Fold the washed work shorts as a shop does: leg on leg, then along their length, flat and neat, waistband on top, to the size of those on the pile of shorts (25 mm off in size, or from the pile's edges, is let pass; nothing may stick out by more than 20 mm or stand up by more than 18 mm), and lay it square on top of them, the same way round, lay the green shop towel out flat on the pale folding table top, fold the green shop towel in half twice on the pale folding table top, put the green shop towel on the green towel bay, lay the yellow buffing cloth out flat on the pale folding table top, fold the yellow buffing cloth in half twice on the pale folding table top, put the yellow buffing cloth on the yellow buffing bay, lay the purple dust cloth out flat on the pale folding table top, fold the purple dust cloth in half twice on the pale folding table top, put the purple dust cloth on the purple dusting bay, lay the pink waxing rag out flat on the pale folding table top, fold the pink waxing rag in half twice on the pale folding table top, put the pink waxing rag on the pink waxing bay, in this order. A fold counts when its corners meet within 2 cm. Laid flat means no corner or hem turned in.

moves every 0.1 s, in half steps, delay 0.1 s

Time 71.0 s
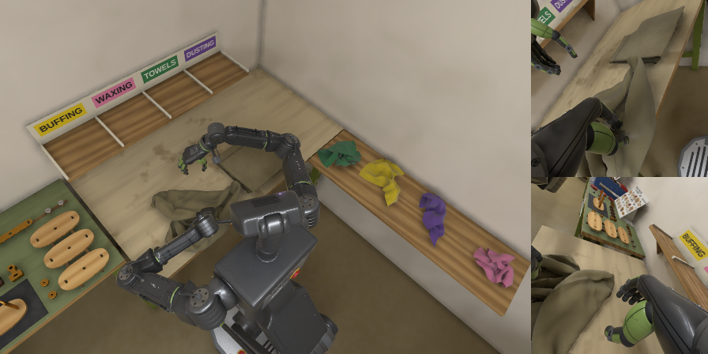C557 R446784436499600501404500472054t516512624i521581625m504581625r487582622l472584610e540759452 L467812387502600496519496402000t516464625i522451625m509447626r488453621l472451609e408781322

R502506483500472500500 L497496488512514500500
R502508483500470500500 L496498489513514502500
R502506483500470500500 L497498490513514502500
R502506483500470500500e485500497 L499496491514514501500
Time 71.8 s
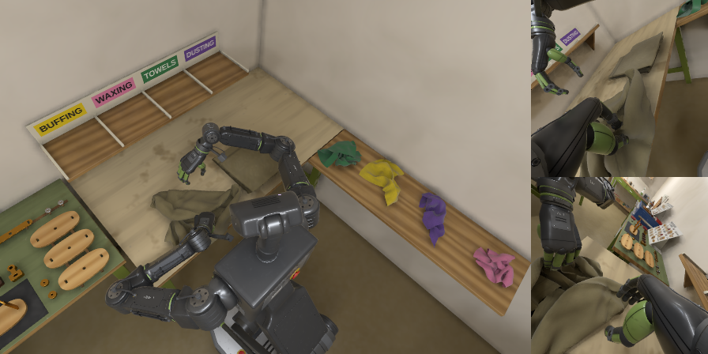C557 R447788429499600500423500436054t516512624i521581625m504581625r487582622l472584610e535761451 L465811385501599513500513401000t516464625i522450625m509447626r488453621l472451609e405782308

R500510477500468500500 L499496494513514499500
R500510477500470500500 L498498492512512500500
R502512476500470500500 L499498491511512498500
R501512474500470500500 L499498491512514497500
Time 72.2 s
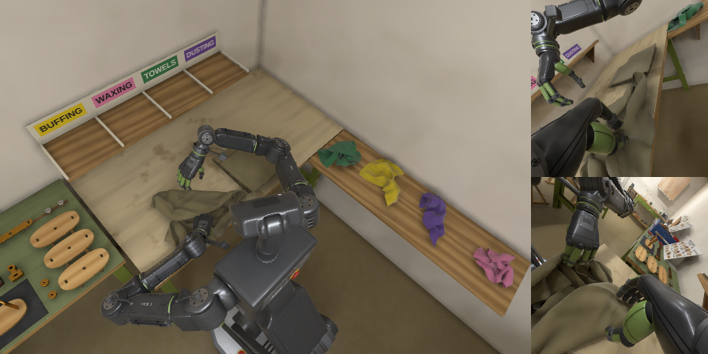C557 R446791424499600500443499418054t516512624i521581625m504581625r487582622l472584610e529764449 L465811384503597523489523403000t516464625i522450625m509447626r488453621l472451609e403782298

R500514472500470500500 L498496492512514497500
R501514469500470500500 L498496492510514497500
R501514469500470500500 L498496492510512497500
R502518468502470499500 L498496492512512497500
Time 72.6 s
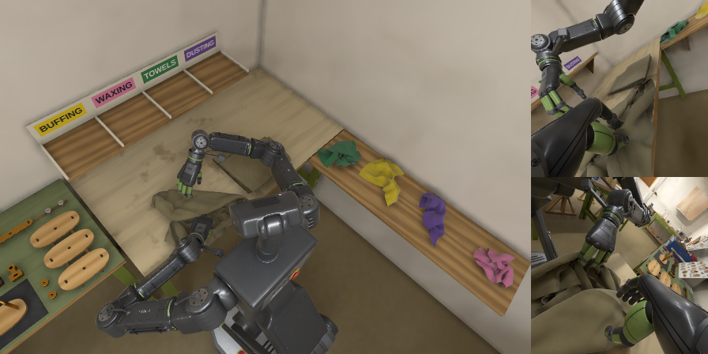C557 R446794419499600500460499408054t516512624i521581625m504581625r487582622l472584610e525765447 L465811383507595530481530407000t516464625i522450625m509447626r488453621l472451609e403780292

R506522466502472499500 L499498491512514497500
R503520466500474500500e480504489 L499496494511512498500
R502518468500476500500 L500496496510510497500
R502514476500480500500 L501496497508508498500
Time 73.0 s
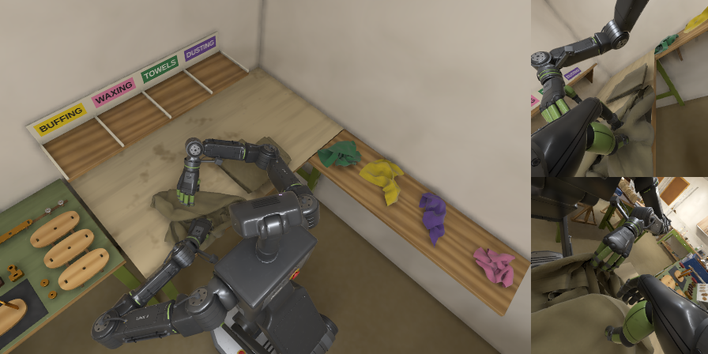C557 R447799411499600500483500401054t516512624i521581625m504581625r487582622l472584610e519767444 L464810381512592537473539412000t516464625i522450626m509447626r488453621l472451609e403777283

R503510482500484500500 L501498497504506500500
R503502489 L502498499503504501500
L502498499
hold
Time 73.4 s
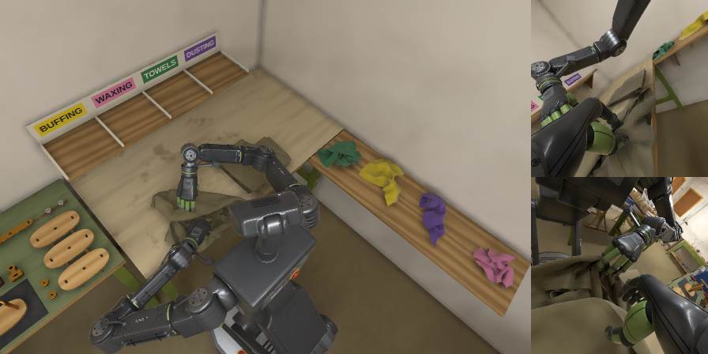C557 R447801408499600500492500400054t516512624i521581625m504581625r487582622l472584610e517768443 L464810381514591540470542415000t516464625i522450626m509447626r488453621l472451609e403777282

hold
hold
hold
R504500500 L504498500
hold
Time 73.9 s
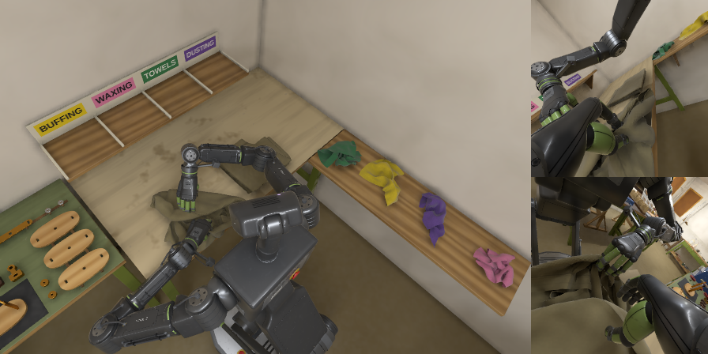C557 R447801408499600500492500400054t516512624i521581625m504581625r487582622l472584610e517768443 L464810381514591540470542415000t516464625i522450626m509447626r488453621l472451609e403777281

hold
hold
hold
R503504494497500499500
R505510488496500500500 L503500501
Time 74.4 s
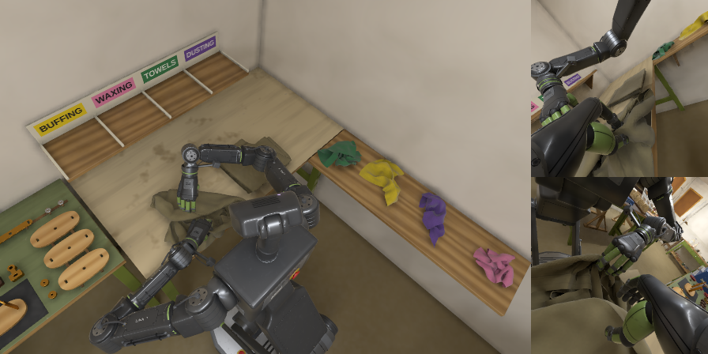C557 R447801408499600500492500400054t516512624i521581625m504581625r487582622l472584610e517768443 L464810381514591540470542415000t516464625i522450626m509447626r488453621l472451609e403777282

R504520484496500500500
R506528483496500500500 L502498499
R504532486494498501500
R503536494494498501500
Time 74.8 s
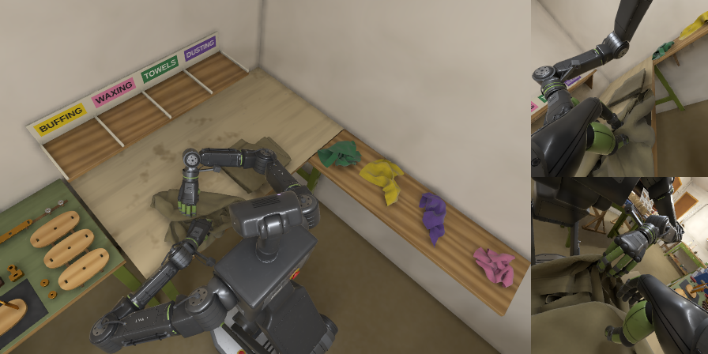C557 R448807404499600495492495400054t516512624i521581625m504581625r487582622l472584610e518773442 L464810381514591540470542415000t516464625i522450626m509447626r488453621l472451609e403777282

R502538499496500500500
R503540501
R501540502
R500540500498500501500
